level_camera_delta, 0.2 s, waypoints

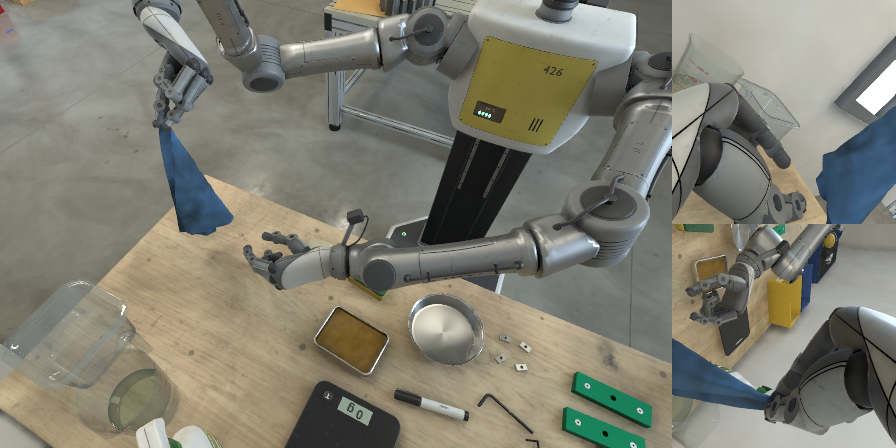R -254 361 463, -37 58 -72, 92 13 -37, 0, tips 17 43 135, 18 54 135, 7 48 68, -11 47 60. L -140 589 391, -74 24 63, 66 7 75, 14, tips 15 -29 134, 16 -72 135, 7 -47 80, -11 -43 71. Camera 759, 1 80 60, 100 -1 0

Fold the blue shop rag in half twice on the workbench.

R514501517504469510501t505537481i507466481m500500500r500499500 L503499503496512498499t500500500i500500500m500500500r500500499
